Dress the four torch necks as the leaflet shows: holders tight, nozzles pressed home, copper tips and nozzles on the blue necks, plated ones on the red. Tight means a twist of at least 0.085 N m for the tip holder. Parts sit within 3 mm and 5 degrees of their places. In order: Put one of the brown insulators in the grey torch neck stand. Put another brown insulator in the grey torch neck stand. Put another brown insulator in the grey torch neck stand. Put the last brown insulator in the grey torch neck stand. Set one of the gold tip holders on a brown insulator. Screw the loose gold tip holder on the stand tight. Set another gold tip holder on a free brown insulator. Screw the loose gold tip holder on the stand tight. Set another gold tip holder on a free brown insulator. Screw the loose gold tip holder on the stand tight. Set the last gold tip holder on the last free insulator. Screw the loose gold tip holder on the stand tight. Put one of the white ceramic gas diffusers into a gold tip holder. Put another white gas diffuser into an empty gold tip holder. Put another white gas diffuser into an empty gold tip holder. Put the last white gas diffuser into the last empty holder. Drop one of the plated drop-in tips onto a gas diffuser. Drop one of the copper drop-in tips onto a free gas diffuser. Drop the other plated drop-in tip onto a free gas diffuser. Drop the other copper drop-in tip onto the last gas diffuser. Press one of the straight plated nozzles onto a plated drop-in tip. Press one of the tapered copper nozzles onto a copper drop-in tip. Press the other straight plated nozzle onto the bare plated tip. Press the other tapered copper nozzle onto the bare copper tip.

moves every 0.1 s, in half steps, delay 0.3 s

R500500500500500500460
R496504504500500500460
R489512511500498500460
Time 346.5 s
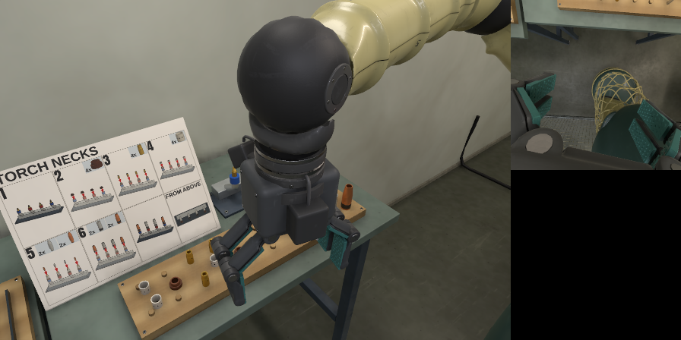C535 R504582319500600500593500537112e589526404

R478526523500498500460
R462538536500496500460
R453550546500494500500
R446560553500492500500
R444564557500490500500
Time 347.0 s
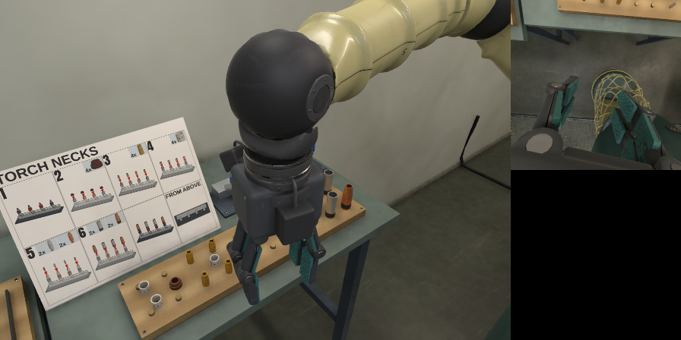C535 R501586323500600500593500538057e588529405

R443564556501490501500
R443564556501490501500
R443564556501488501500
R443564556500488503500
R443564556500488503500
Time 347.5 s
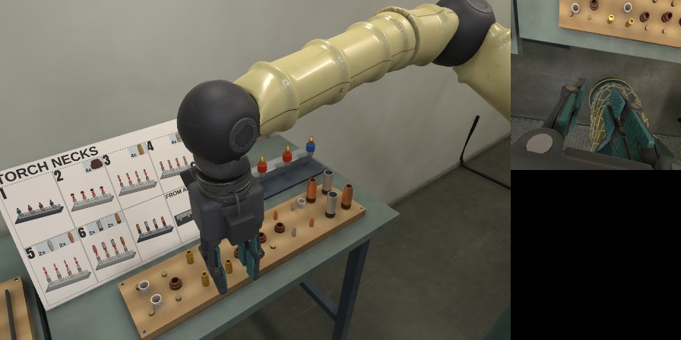C535 R486603337501600500589500545036e582541410

R444566557501488501500
R443566556501488501500
R444566554501490501500
R444568554501490501500
R446566553501490501500
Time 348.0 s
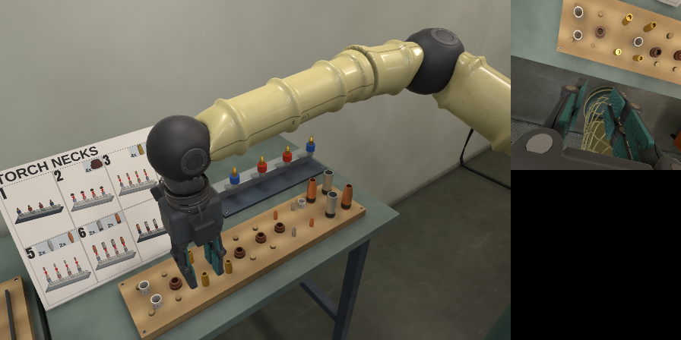C535 R471621353501600500583500555036e576555412

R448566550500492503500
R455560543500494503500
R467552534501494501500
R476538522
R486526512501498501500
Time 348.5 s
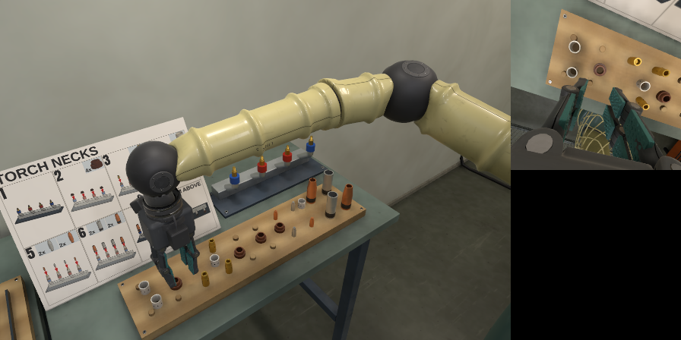C535 R456639367501600499578500562036e568569411

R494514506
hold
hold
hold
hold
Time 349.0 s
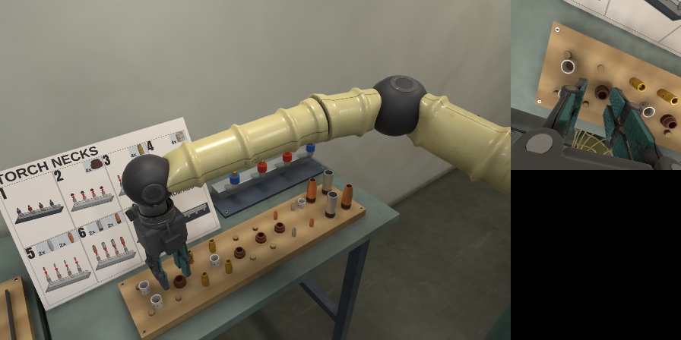C535 R452647372500600500577500564036e565576410

R503488503500500500488
R509478506500502500500
R527478521500506500500
R546484536500510500500
R550498540499512501500
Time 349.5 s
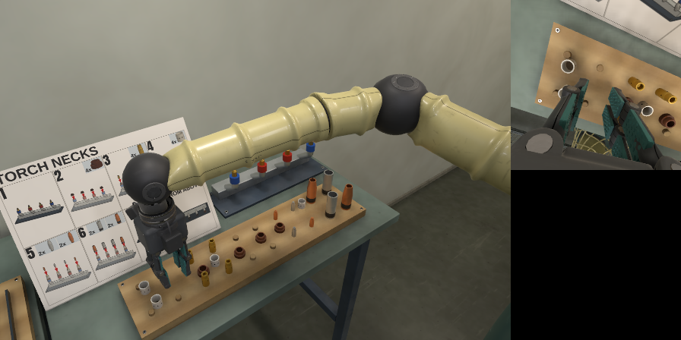C535 R452645372500600500577500564026e565575410

R541510535500510500500
R527516524
R514514511499502499500
R507508504
hold
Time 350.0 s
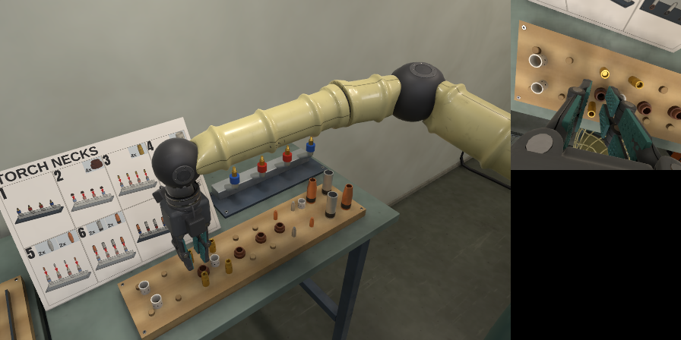C535 R463644381500600500582500557024e575572418

R499500499
hold
hold
hold
R501494501501512501503
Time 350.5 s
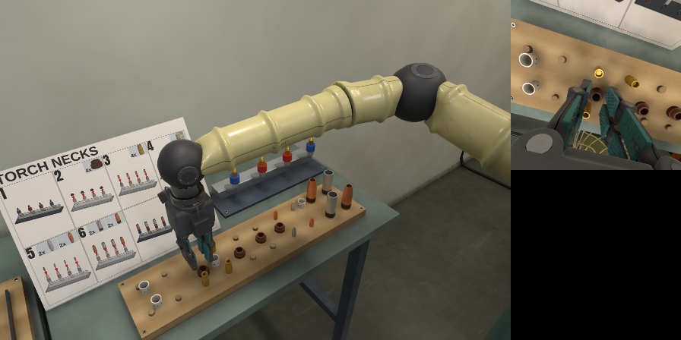C535 R464646381500600500582500557024e577573420

R503488500501526501500
R506484503500538500500
R510484507499548499500
R513488510500556500500
R517492511500562500500e517470503
R521496512500572500500
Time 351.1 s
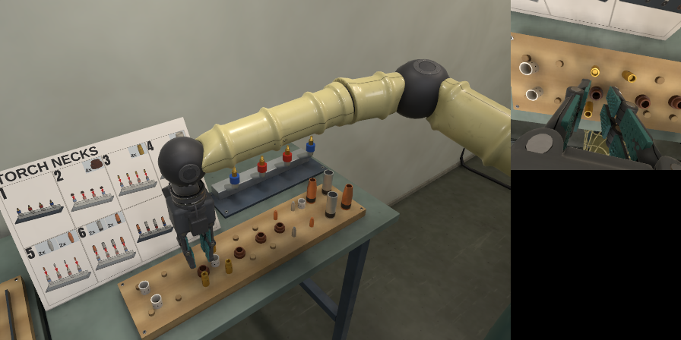C535 R465644382500600500591500542027e578571420

R523498514500584500500
R524504515499592499500
R524508518499592499500
R521512515500580500500
R519512510500566500500
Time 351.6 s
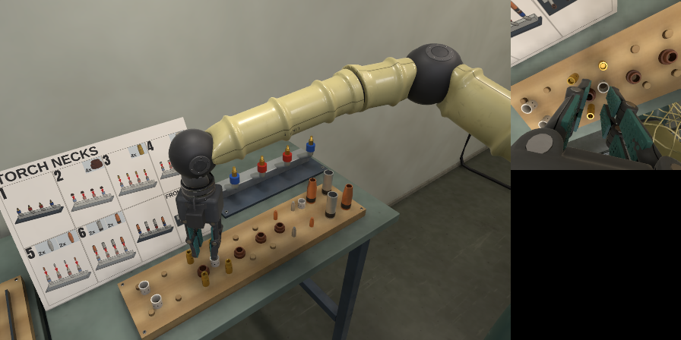C535 R469642385499600500598501480027e582564421

R513510507500544500500
R507508504500526500500
R501506501500512500500
R500502500500504500500
hold
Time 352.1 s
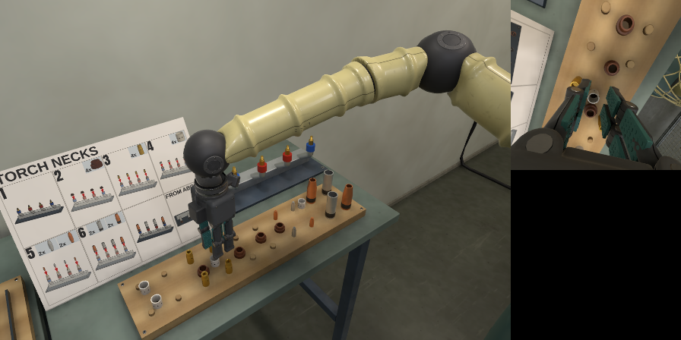C535 R475645388500600500564500423027e587559422

hold
R500508500
R500518500
R501524499
R501524499
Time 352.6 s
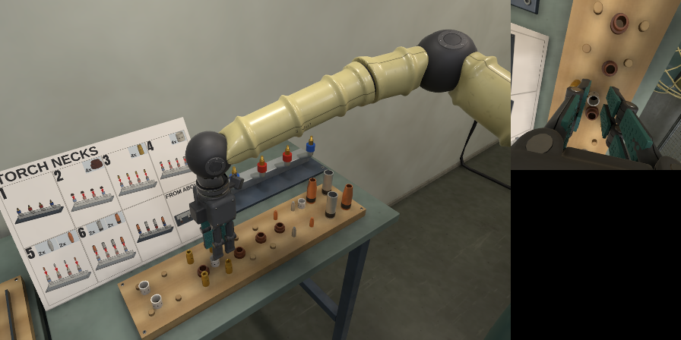C535 R475646389500600500559500419027e587558422

R500522500
R499518499
R499512499
R500508500500500500482
hold
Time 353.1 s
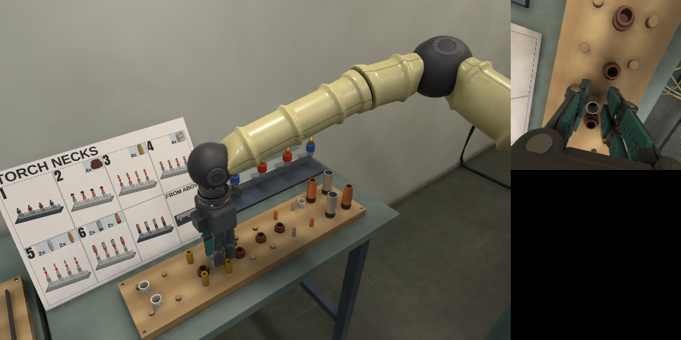C535 R475652389500600500559500419027e586561422

hold
hold
R500498500
R500490500
R501476499
R501458499
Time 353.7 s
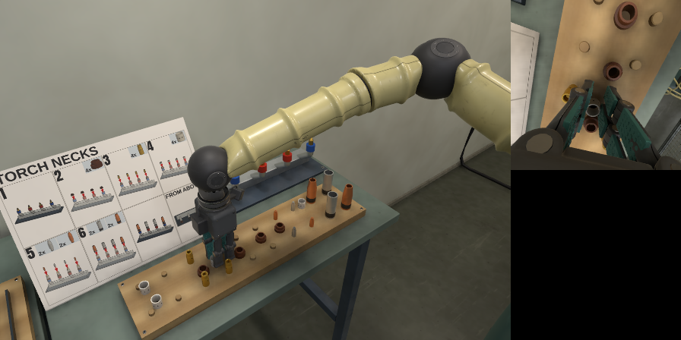C535 R475653389500600500559500419019e586562422

R499448499
R494450494500492500500
R488464483500482500500
R474478464500458500500
R461488448501436499500
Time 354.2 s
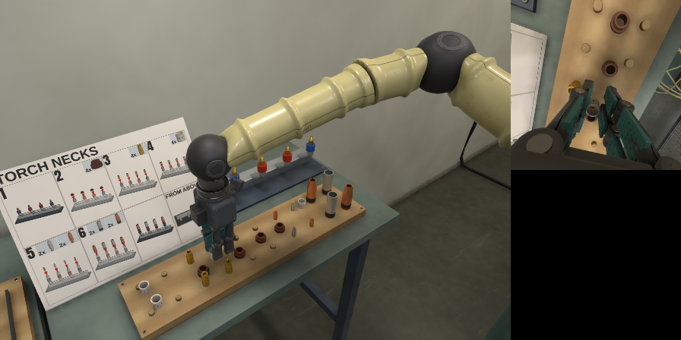C535 R475645388499600500559500419019e587558422

R450500443501420499500
R443510447500412500500
R440522461499412501500
R442532477499418501500
R450536496501432501500
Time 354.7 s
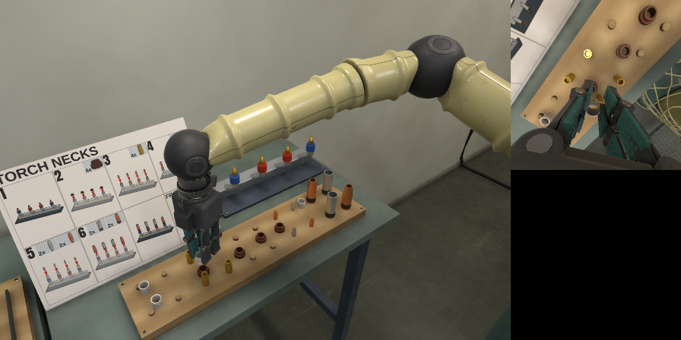C535 R467640378500600500589500454019e579561417

R462534510501448501500
R476526516501466501500
R489516514500482503500
R496506507500492503500
hold
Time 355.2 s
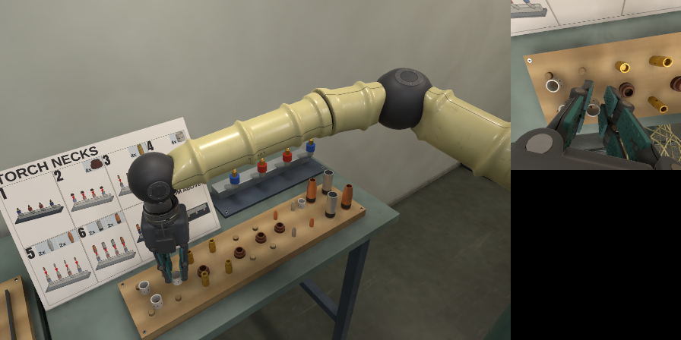C535 R453648374501600500598499521019e566574411

hold
R500506500
R500512500
R500514500
R500514500
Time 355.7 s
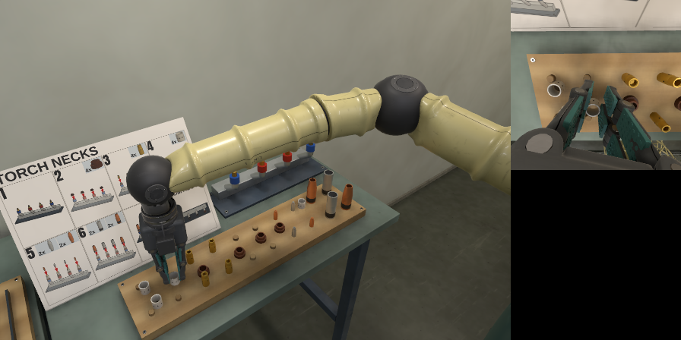C535 R451650375499600500595501530019e565576411

R500510500
R500506500
hold
hold
R500502500500500500516
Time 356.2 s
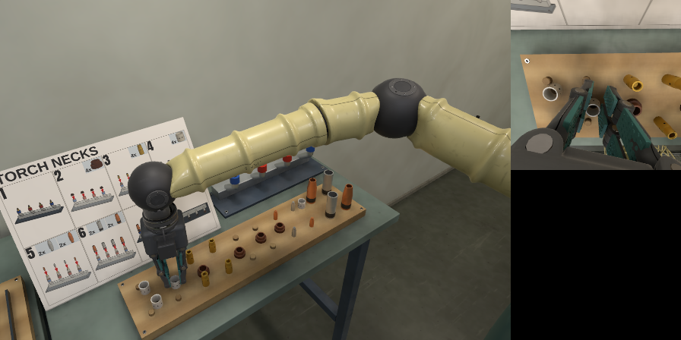C535 R451653376500600500596500530019e565577411

hold
hold
hold
R501496499
R501488499
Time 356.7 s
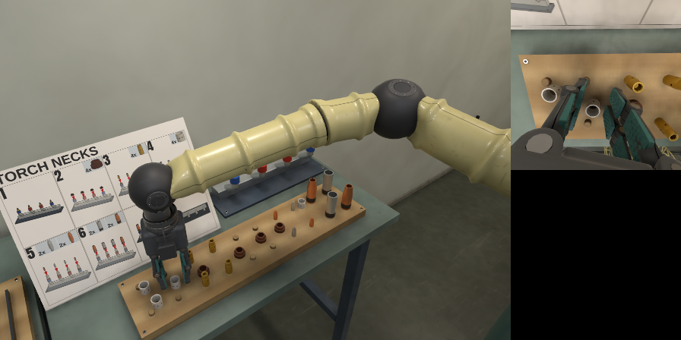C535 R451654376500600500596500530036e565578411

R503474500
R514454505
R531440511
R551452513
R561478515
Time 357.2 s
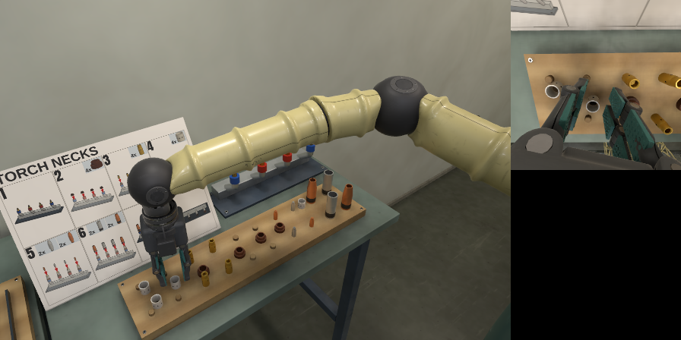C535 R452650376499600500596501530036e565576411

R553510515e541488529
R536532512e524506521
R518536504500500497500e509514511
R506526500
hold
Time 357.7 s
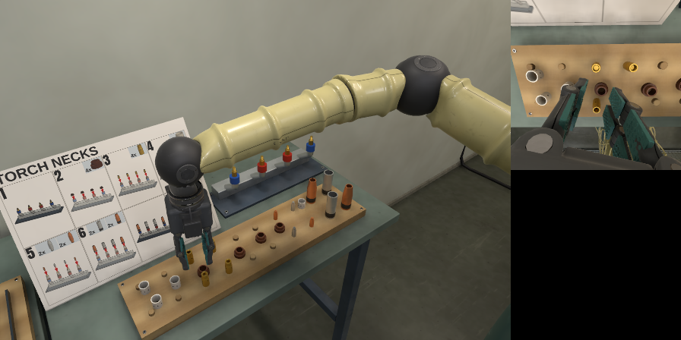C535 R465644380499600500596501530036e577569418

R500502500
hold
hold
R501510501
R501518501
R501524501
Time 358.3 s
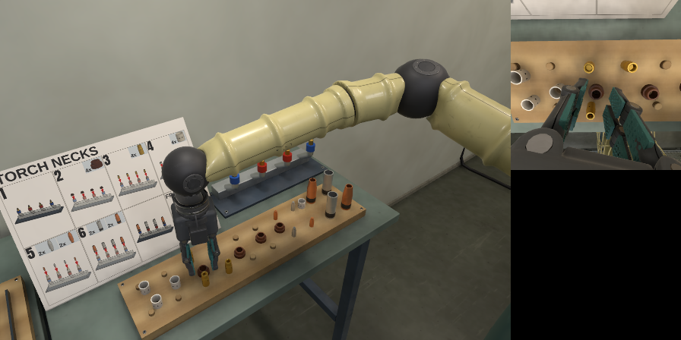C535 R466648380500600500596500530036e578571420

R500522500
R501514499
R500506500
hold
hold
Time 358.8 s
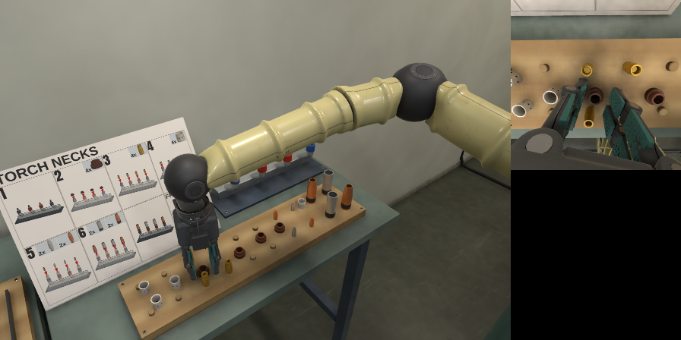C535 R466653380500600500596500530036e577574420

R501500499500500500474
hold
R500498500
hold
hold
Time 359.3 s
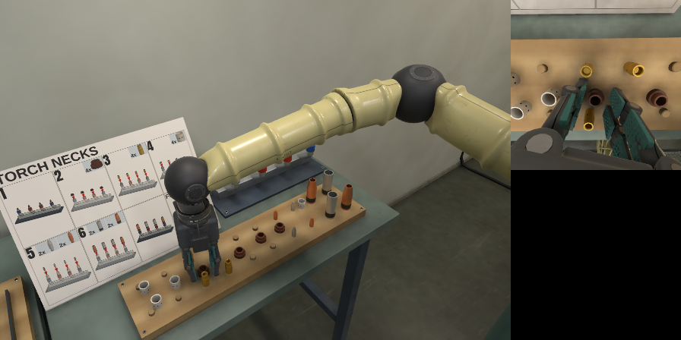C535 R466654380500600500596500530032e577574420

R500488500
R500476500
R500464500
R501458504
R506456525
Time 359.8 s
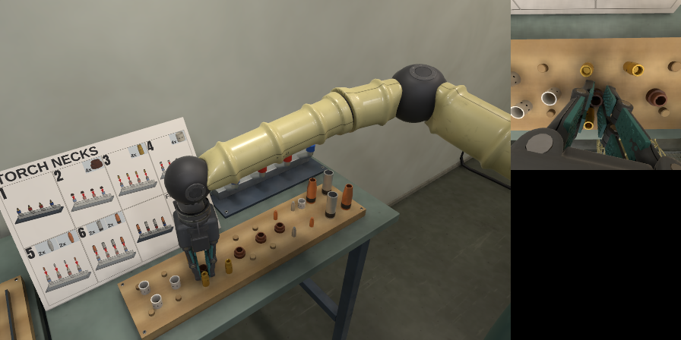C535 R466653380500600500596500530017e577574420

R512458548
R516458569
R519458580
R521458587
R521460590
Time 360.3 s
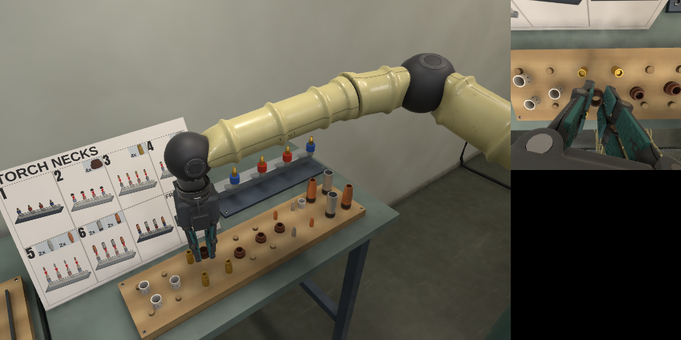C535 R467642386500600500596500530017e581569422

R520462592
R522464592
R522466592
R521468593
R521474590
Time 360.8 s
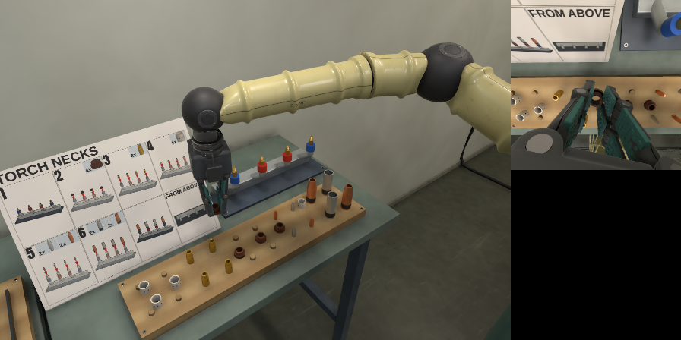C535 R473631409500600500596500530017e592566427

R520478586
R518486573
R513494558
R509504537
R503508520
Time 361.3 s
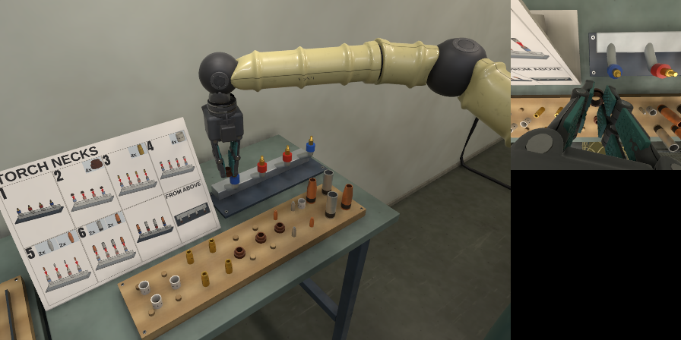C535 R479623434500600499596500530017e599565431

R502506507
hold
hold
R503508500
R503516500
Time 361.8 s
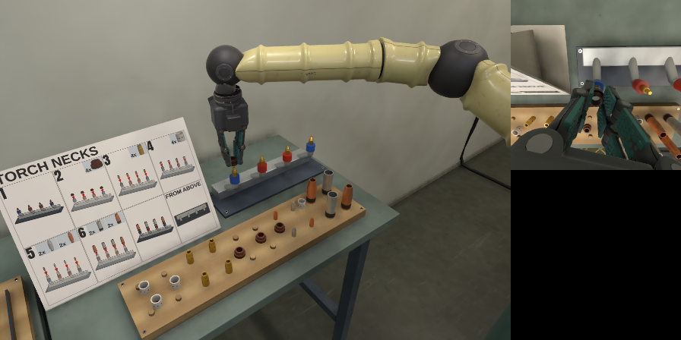C535 R481623443500600500596500530017e600566432

R503520500
R501518499
R500518497
R500516497
R500514500
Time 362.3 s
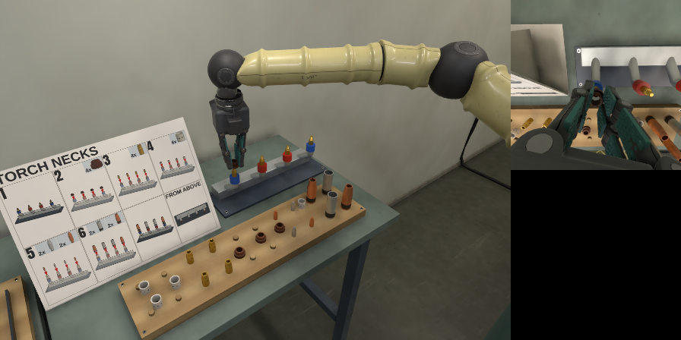C535 R481626443500600500596500529017e601567433

R500512500
R500514500
R500514500
R500512500
R500510500
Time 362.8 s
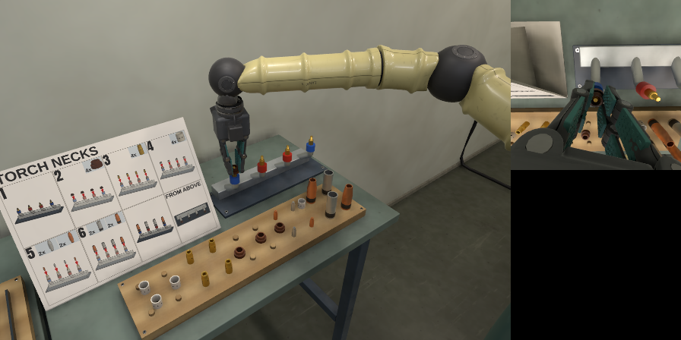C535 R482630443500600500596500529017e601569433

hold
hold
hold
R501500499500500500510
R500500497500500500508
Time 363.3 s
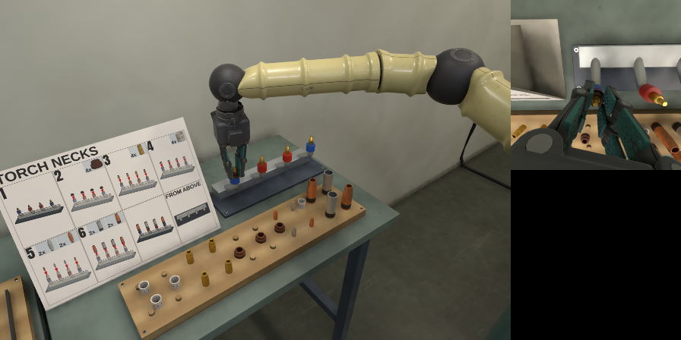C535 R481633443500600500596500530017e601571434

hold
R500500500
R497498500
R489496497
R487496496
hold
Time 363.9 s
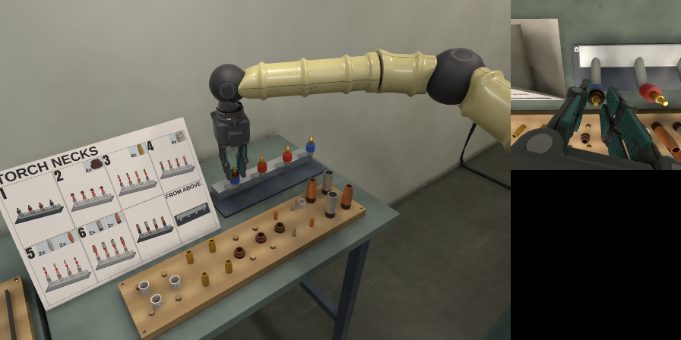C535 R482634443500600500596500530025e601571434

R500498500
R507498501
R510494501
R507486501
R503480497500500500511
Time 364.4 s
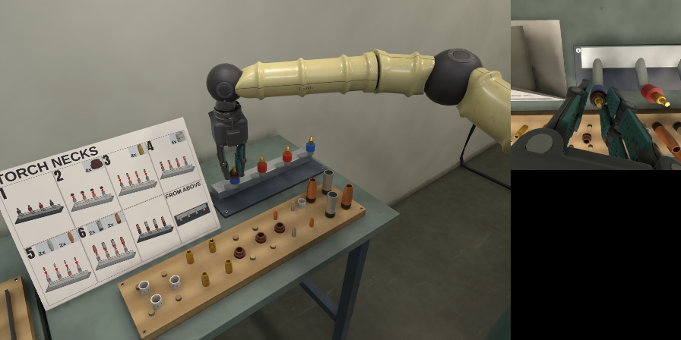C535 R480633443501600500596499529025e600571433

R503480491
R511484472
R522490443500504500500
R524500415500506500500
R518512401500506500500
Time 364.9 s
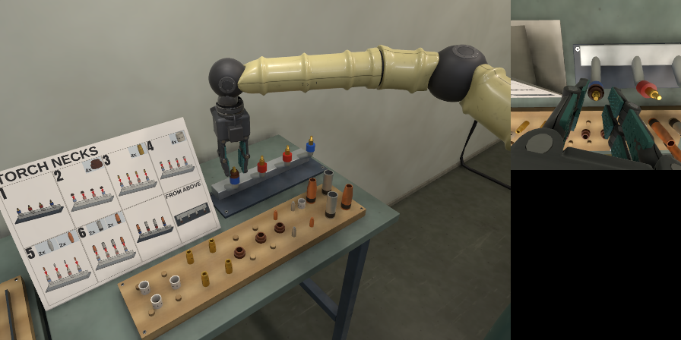C535 R482630442500600500596500530036e602568433

R510526395500506500500
R504536395499508499500
R500542397497508500500
R496548401497508500500
R496550415499506499500
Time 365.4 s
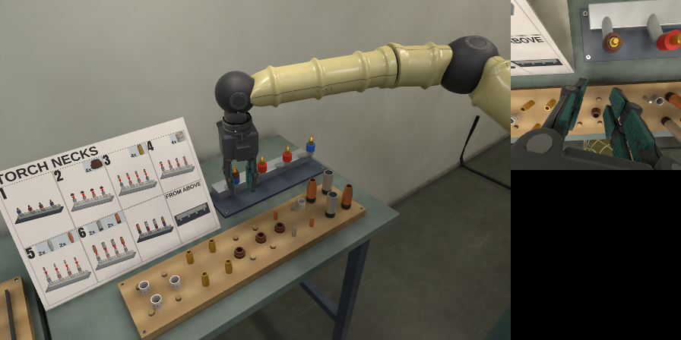C535 R487631421500600501597500525036e606565434

R495548434499504499500
R497540455
R498530476499502501500
R500518489
hold
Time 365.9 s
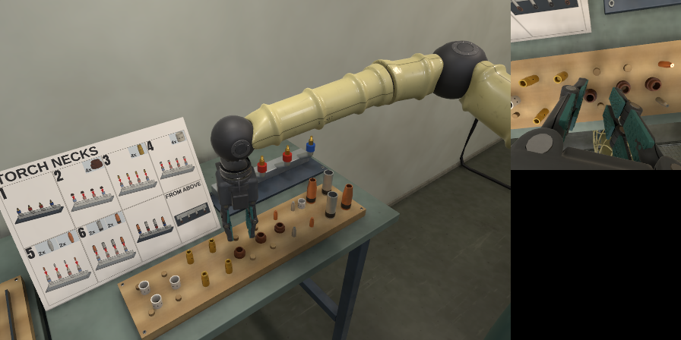C535 R486644397500600501598500519036e599567432

hold
hold
R500510500
R500518500
R500524500
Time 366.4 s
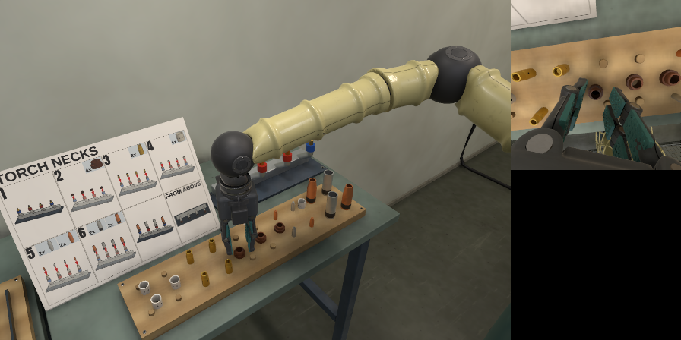C535 R486648393500600500598500518036e598569432

R500522500
R500514500
R500506500
hold
R500500497500500500474
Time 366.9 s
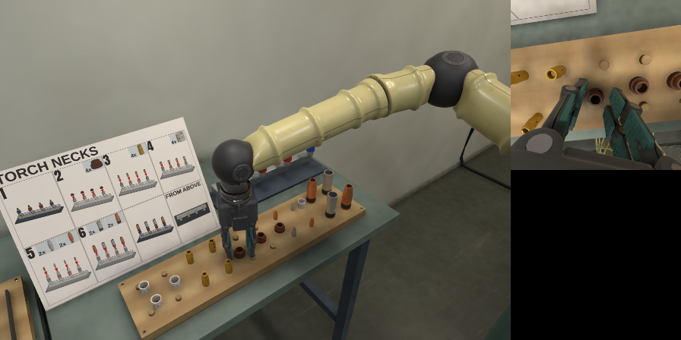C535 R486653393500600500598500518036e597571432

hold
hold
hold
R500498500
R500488500
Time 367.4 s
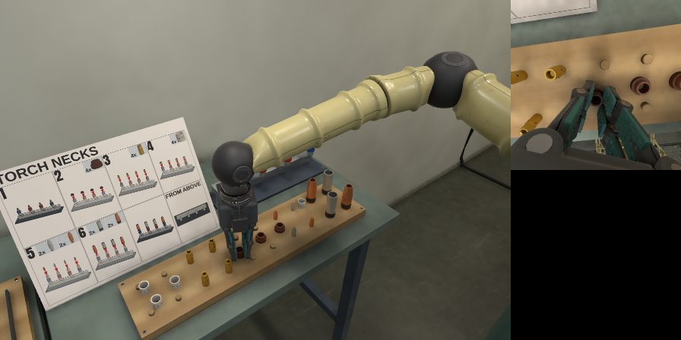C535 R486654393500600500598500518017e597572432

R501476501
R506468511
R510464524
R520460548
R529456567500498500500
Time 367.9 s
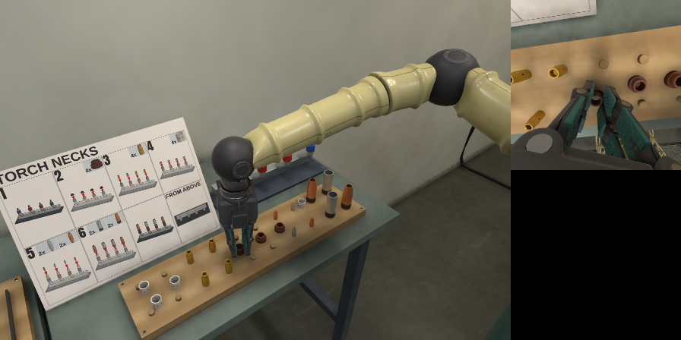C535 R486650393500600500598500518017e598570432

R535456579
R537458586501498499500
R537460589501496499500
R538460587
R538464587500498500500
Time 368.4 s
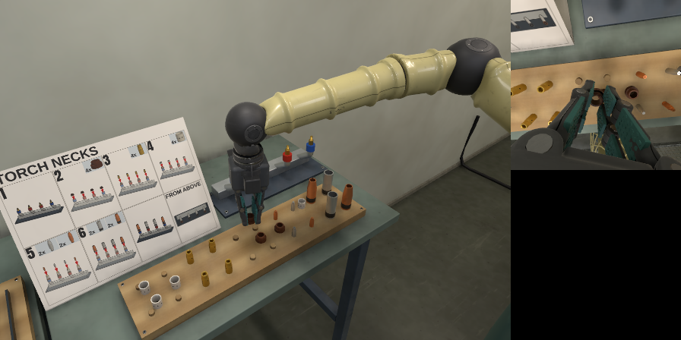C535 R493639409499600500598501519017e608566435

R539466589500496500500
R538468587
R538468587501498499500
R538470590501496499500
R539474591
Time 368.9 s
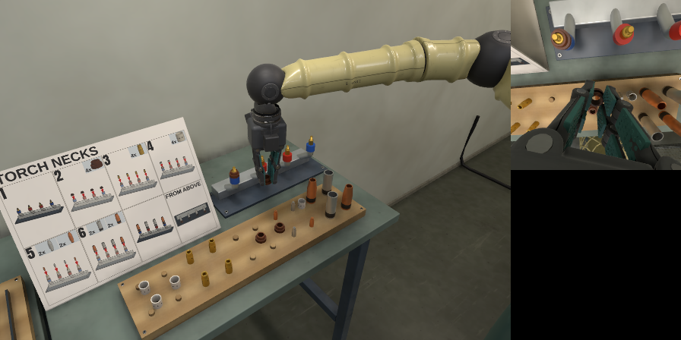C535 R503629434499600499597501523017e622564439

R538480590
R535484584501498499500
R531494572
R523504556501498501500
R515514534
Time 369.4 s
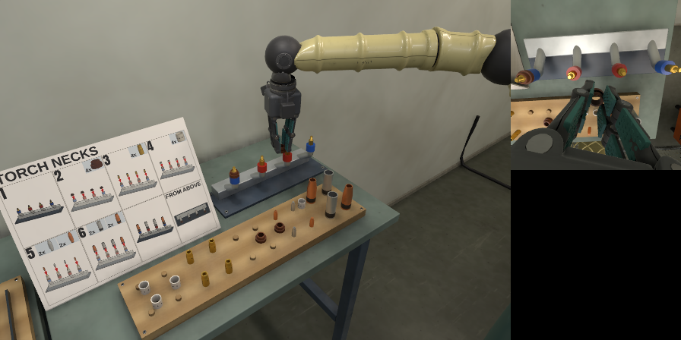C535 R514622458500600499597500525017e632563441

R507516515
R501510504501500499500
hold
hold
hold
